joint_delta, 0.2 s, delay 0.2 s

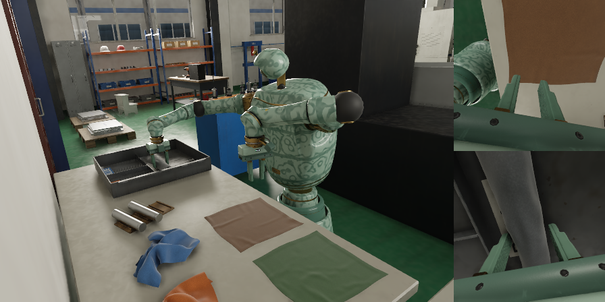R joints 97 55 -89 75 -124 101 76, 586 -415 25, 0 0 -100, -100 -3 0, 59. L joints 135 52 -117 122 134 -95 -12, 444 230 132, 0 0 -100, 97 -25 0, 30. Torso joints 213. Base. Camera 1020 1025 570, -48 -82 -32, -85 52 -7

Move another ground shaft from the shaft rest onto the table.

R517502498503498518492499 B500500500
